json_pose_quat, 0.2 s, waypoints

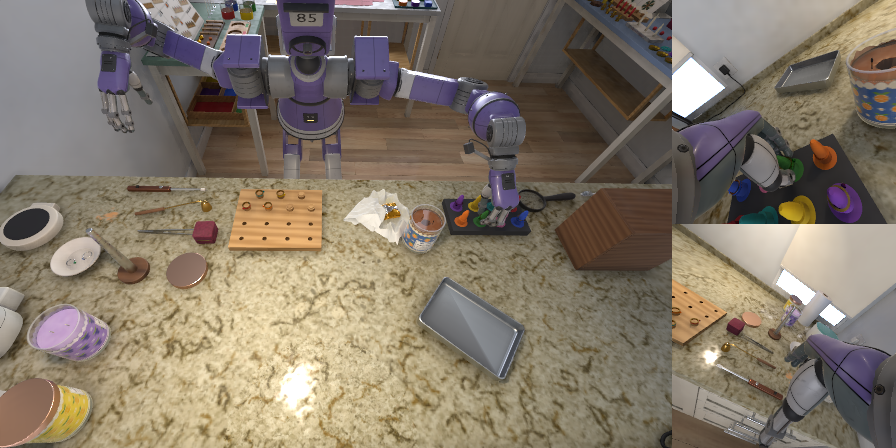R 297 -437 207, 0 0 -100, 99 -12 0, 96, tips 15 -12 123, 21 106 124, 4 106 125, -13 107 122. L 536 471 53, 0 0 -100, -99 -13 0, 17, tips 14 -30 124, 24 -61 126, 7 -62 126, -10 -43 56. Base. Camera 1003 16 694, -57 6 -82, 5 100 4
{"right": {"position": [0.297, -0.437, 0.207], "rotation": [0.000, 0.749, 0.663, 0.003], "gripper": 0.096, "thumb": [0.015, -0.012, 0.123], "index": [0.021, 0.106, 0.124], "middle": [0.004, 0.106, 0.125], "ring": [-0.013, 0.107, 0.122]}, "left": {"position": [0.536, 0.471, 0.053], "rotation": [0.001, -0.753, 0.659, -0.001], "gripper": 0.017, "thumb": [0.014, -0.030, 0.124], "index": [0.024, -0.061, 0.126], "middle": [0.007, -0.062, 0.126], "ring": [-0.010, -0.043, 0.056]}, "base": [0.000, 0.000, 0.000]}

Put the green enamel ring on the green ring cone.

{"left": {"position": [0.536, 0.470, 0.069], "gripper": 0.021, "thumb": [0.014, -0.028, 0.124], "index": [0.024, -0.064, 0.126], "middle": [0.007, -0.065, 0.125]}}
